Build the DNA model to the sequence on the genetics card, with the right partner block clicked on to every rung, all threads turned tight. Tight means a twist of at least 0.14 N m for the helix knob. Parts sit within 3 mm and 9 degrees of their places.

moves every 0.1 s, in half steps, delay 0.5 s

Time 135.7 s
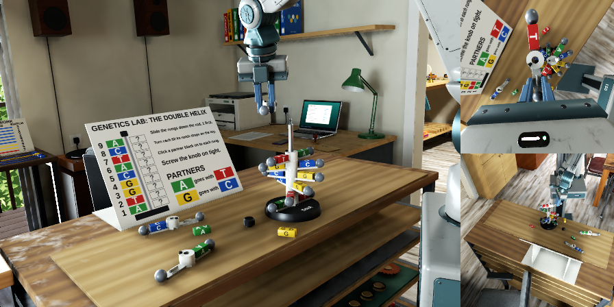C512 R521530494506597525597500477017e571449413

R523502495
R535504493
R539504490
R541504490
R539506490
R529512494500500498500
R519518495
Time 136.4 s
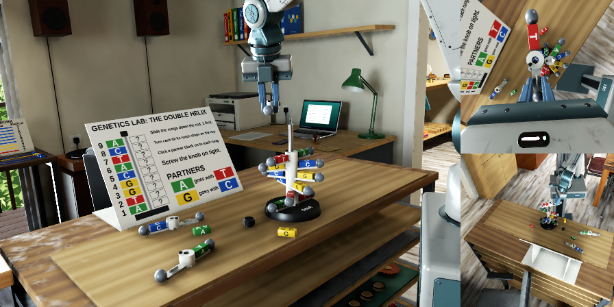C512 R525530493506597525597500477017e575447413

R510524497
R504524499
R500524500
R498524500
R500524500
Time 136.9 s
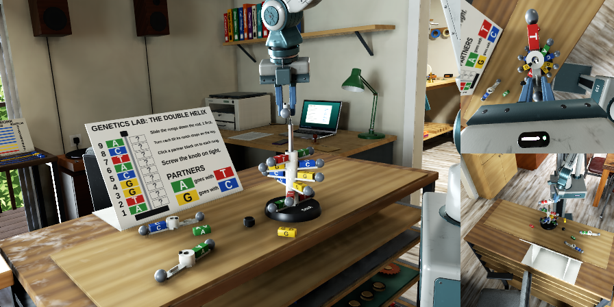C512 R533533491506597525597500477017e582444413

R500520500
R500510500
hold
R500500500
hold
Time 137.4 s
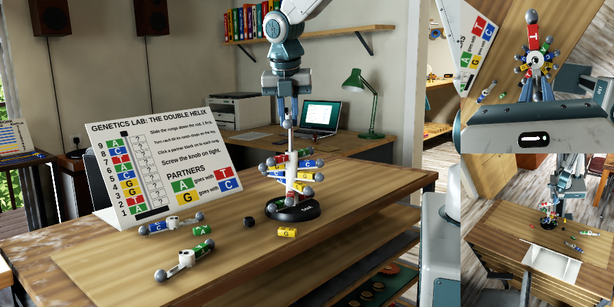C512 R534539491507597525597499477017e579445413

R500502500
R500514500
R500530500
R500546500
R500552500
R500546500
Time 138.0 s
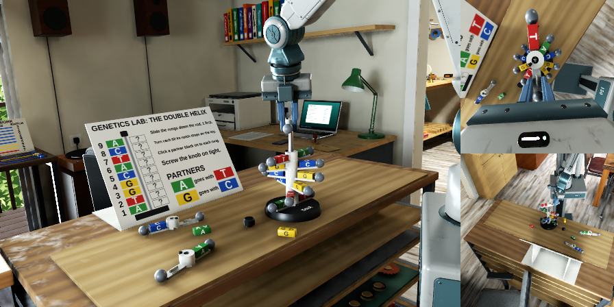C512 R534541491506597525597499477017e578445413

R500536500
R500524500
R500516500
R500508500
R500504500
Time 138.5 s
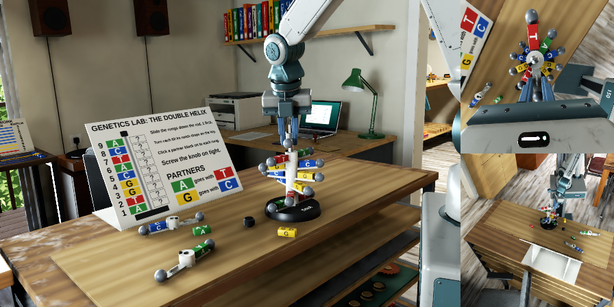C512 R534552491507597525597499477017e571448414

hold
hold
R500500500500500502519
hold
hold
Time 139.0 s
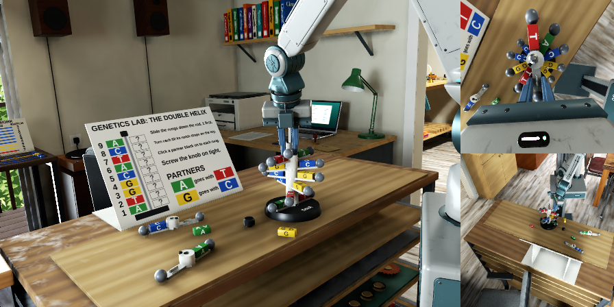C512 R534556491507596525597499477017e569449414

R500500500
R499492496
R499480492
R490464485500504500500e513494480
R478450477500510498500e510498472
R455460470500520498500e483512468
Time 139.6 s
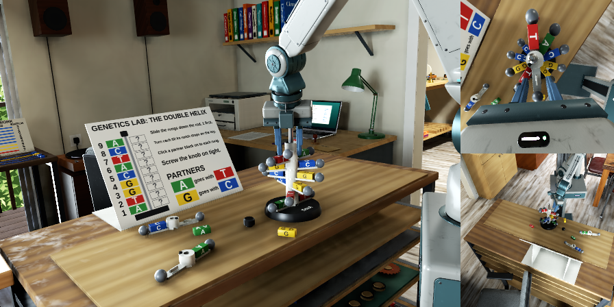C512 R534556491506596526597500477036e569449414

R431488472500534500500e441538468
R409528475498544500500
R402560478498548500500
R400578478500550500500
R402582480500552500500
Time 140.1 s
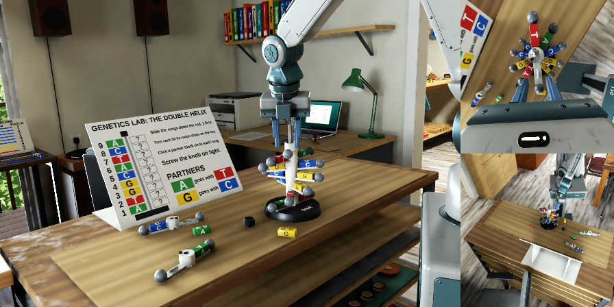C512 R531548487508596525596500472036e571449409

R400584480500552502500
R400584480500550502500
R408578481500548502500
R419568484500542502500
R436552489498532502500
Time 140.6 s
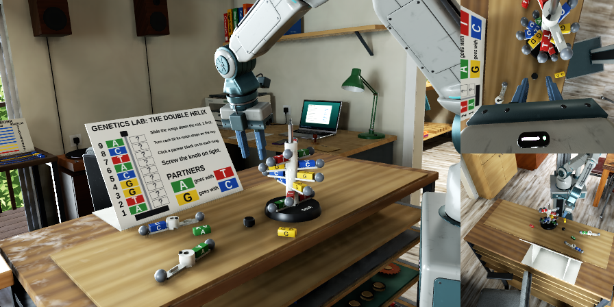C512 R507559480518596520577499436036e544471405

R454536493500522502500
R471524496500516502500
R481514497500510502500
R490508499
hold
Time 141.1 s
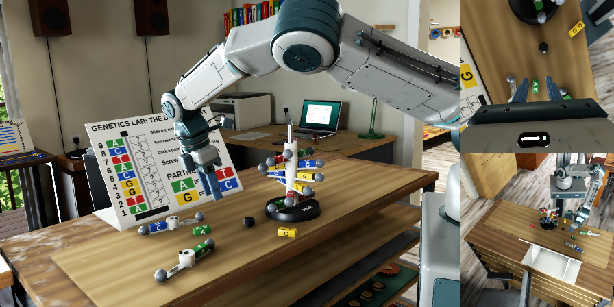C512 R483580475524596511543500410036e527495411

hold
hold
hold
hold
R500498502
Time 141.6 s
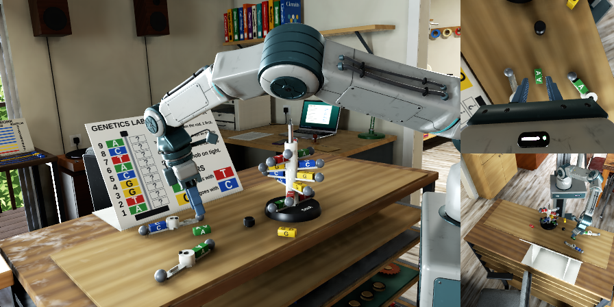C512 R477585474525596509533500406036e525500413

hold
R500498502500502500500
R500500500
hold
R500502500
R504516497
R506532497500498500500
R506546497
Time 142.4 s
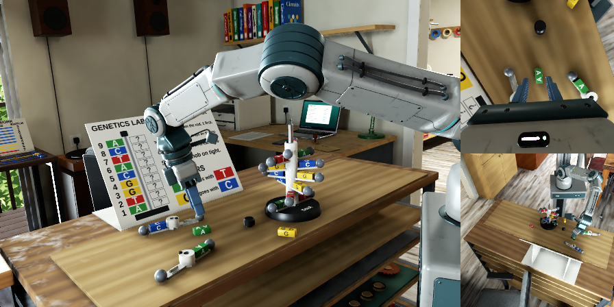C512 R477585474525597508533500405036e525500413

R502552500e490532497
R500546500
R500530500
R500514500
hold
R500500500
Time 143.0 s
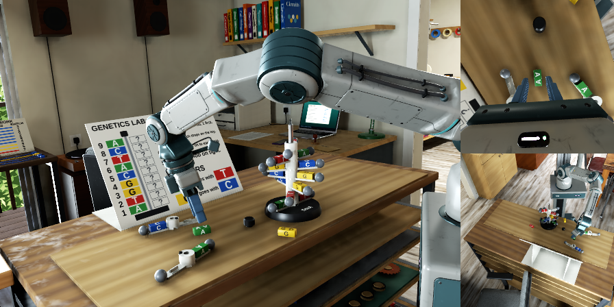C512 R478592474525597509533500406036e524504413

R500498500500500500464
hold
R500500500
hold
hold
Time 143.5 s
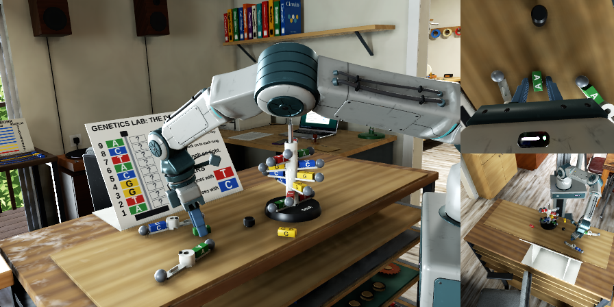C512 R478598474525597509533500406036e523507413

hold
R500486500
R504468501500498500500
R517440506500490500500
R536420511500482500500
R559410520500468500500
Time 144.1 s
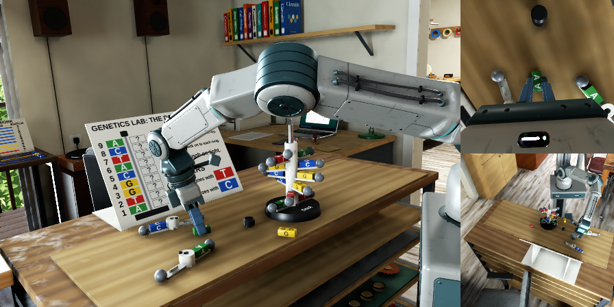C512 R478597474525597509533500406017e523507413

R579410529500456500500
R589410529500450498500e560400479
R591408529500450498500e568402484
R589408529500452498500
R591410531500452498500
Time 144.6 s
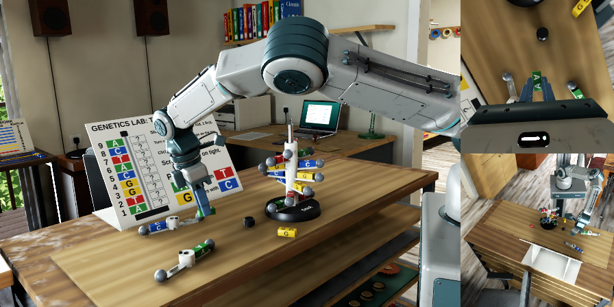C512 R485581476523597512546500411017e529493409

R596418532502452498500
R599430530502452500500
R593450527500458500500
R580470525500466498500
R559488518500474498500
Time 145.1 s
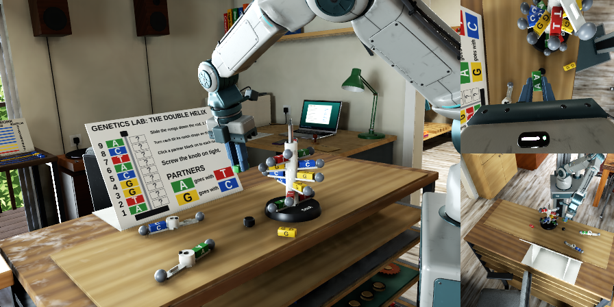C512 R508557484515597520580500440017e548466407

R542498510500482498500
R527500506500490500500
R515500504500496500500
R504500501502498500500
hold
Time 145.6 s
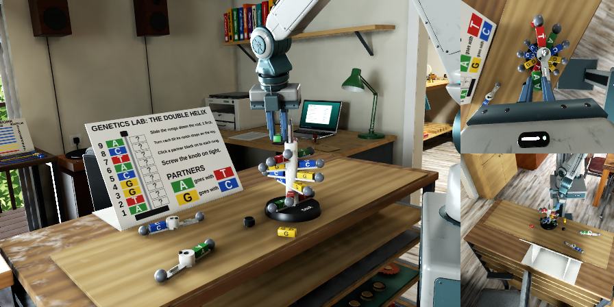C512 R530546490507597524596500472017e571448412

hold
hold
hold
R500508500502502500500
R500518500504502499500
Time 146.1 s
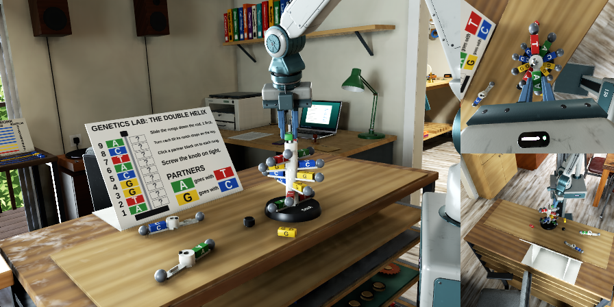C512 R534546491506596526597500477017e575447413

R500528500504502499500
R500532500
R500530500502500500500
R500522500
R500518500
R500514500
